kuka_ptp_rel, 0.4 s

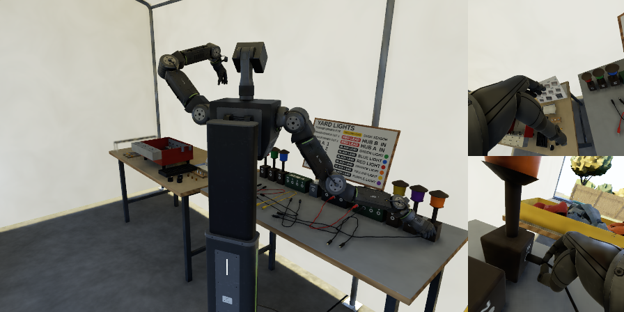R joints 3 27 61 50 -29 -33 86, 221 -777 857, 33 -35 -88, -51 -85 14, 0, tips 13 28 90, 16 42 91, 5 38 53, -8 35 47, -18 35 43. L joints -8 131 35 97 117 -70 29, 478 306 1466, 0 0 -100, -100 0 0, 81, tips 13 10 103, 18 -89 104, 3 -90 105, -11 -90 102, -24 -88 86. Torso joints 889. Base. Camera -1210 -462 1570, 89 37 -28, 38 -92 0

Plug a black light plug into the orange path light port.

R: PTP_REL {A1 0.45, A2 0.33, A3 -0.05, A4 -0.97, A5 -0.59, A6 0.29, A7 0.44}
L: PTP_REL {A1 -0.26, A2 0.17, A3 0.05, A4 -0.19, A5 0.05, A6 0.11, A7 -0.04}
